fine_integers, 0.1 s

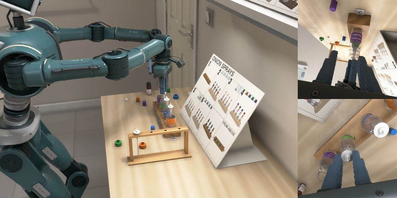R 563 -38 983, 0 0 -100, -50 -87 0, 18. L 563 148 998, -18 -79 -58, 97 -22 0, 34. Base. Camera 301 -1313 1575, 14 89 -44, 98 -17 -4
56299,-3790,98305,-30341,8135,40,1814,56311,14756,99818,18617,14829,-9550,3428,0,0,0

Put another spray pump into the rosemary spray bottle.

56306,-3796,98313,-30337,8137,46,2162,56313,14756,99824,18617,14829,-9551,3428,-1,17,-3
